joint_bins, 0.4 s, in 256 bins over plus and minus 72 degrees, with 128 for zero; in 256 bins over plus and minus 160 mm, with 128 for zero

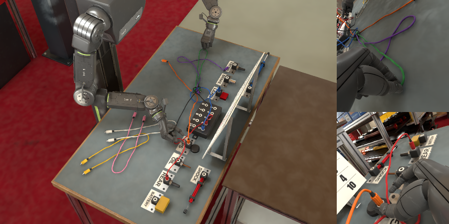R joints -10 19 -22 100 -56 -54 159, 491 -254 53, 90 17 -40, 17 -99 -4, 11, tips 13 22 104, 13 56 105, 5 36 62, -8 34 55, -18 33 50. L joints 45 76 -91 90 129 -44 -107, 334 363 13, 0 0 -100, -4 100 0, 0, tips 13 -35 105, 14 -44 106, 5 -38 53, -9 -36 47, -18 -35 43. Torso joints 766. Base. Camera 902 -1080 1381, -31 54 -78, 89 46 -3

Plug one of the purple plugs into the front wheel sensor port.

128 128 128 128 128 128 128 38 128 128 128 128 128 128 128 128 128 128 128 128 128 128 128 125 130 131 121 136 125 121 0 128 128 128 128 128 128 128 128 128 128 128 128 128 128 128 128 128 128 128
